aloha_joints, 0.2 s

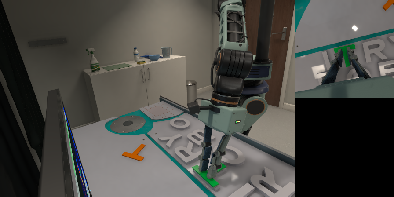R joints -80 68 7 52 -21 50 48, 171 714 38, 20 19 -96, 71 -70 1, 18. Torso joints 380. Camera 176 1119 398, 32 -88 -34, -95 -30 -12
[-1.392, 1.189, 0.116, 0.903, -0.366, 0.864, 0.842, 0.13, 0.380]

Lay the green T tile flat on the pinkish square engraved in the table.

[-1.392, 1.169, 0.119, 0.899, -0.362, 0.890, 0.835, 0.00, 0.380]
